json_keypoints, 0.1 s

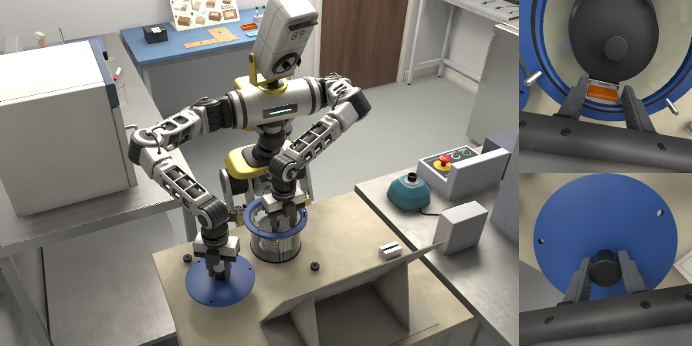R 503 -332 85, 0 0 -100, 53 85 0, 35. L 435 -120 114, 2 0 -100, -6 100 0, 45. Base. Camera 1375 -503 1061, -76 26 -59, 34 94 -3
{"right": {"points": [503.6, -332.6, 205.1, 489.1, -355.7, 85.1, 517.9, -309.1, 85.2]}, "left": {"points": [432.2, -119.8, 234.2, 432.8, -87.6, 114.1, 437.1, -152.9, 114.4]}, "base": [0.0, 0.0, 0.000]}

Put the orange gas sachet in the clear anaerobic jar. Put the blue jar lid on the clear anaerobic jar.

{"right": {"points": [503.4, -332.6, 206.6, 491.6, -351.6, 86.5, 515.3, -313.3, 86.6]}, "left": {"points": [432.1, -119.8, 245.7, 432.8, -87.6, 125.5, 437.1, -152.8, 125.9]}}
